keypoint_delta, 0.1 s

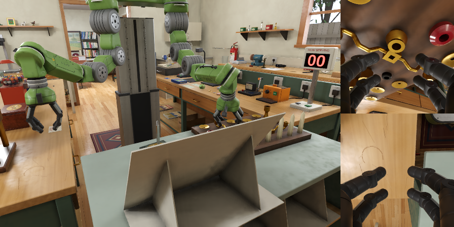R -461 292 712, 0 100 0, 89 0 45, 29, tips 18 -23 147, 18 22 147, -18 22 147, -18 -22 147. L 259 360 886, 18 91 38, -90 0 43, 49, tips 18 33 147, 18 -33 146, -18 -33 147, -18 33 147. Base. Camera 1321, -1 33 94, 100 2 0

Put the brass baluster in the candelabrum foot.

R500500500497500498505500502t500500499i500500500m500500500r500500500 L500505500505501498497501501t500500500i500500500m500499500r500501500 B500500500
